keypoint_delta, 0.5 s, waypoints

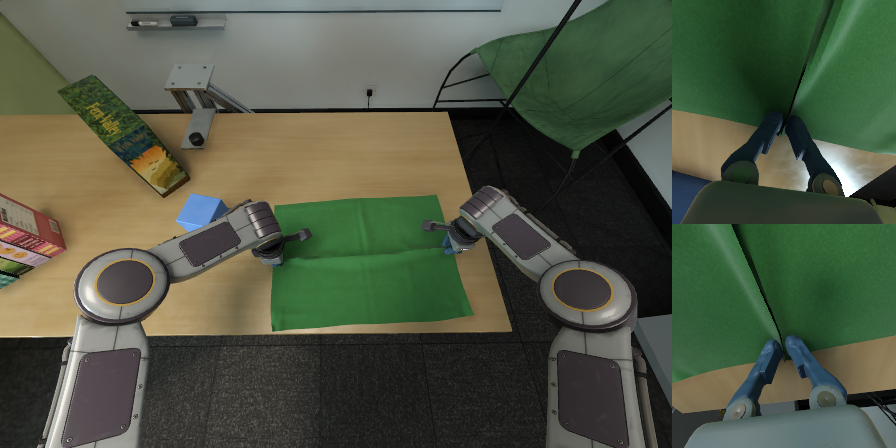R 308 661 267, 0 100 1, -8 -1 100, 5. L -154 661 232, -1 100 0, 7 1 -100, 5. Base. Head 0 63. Camera 1416, 0 89 45, 100 0 0

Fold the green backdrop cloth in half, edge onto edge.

R500503499500500505500500495 L499503498499500506500500496 B500500500 E499500
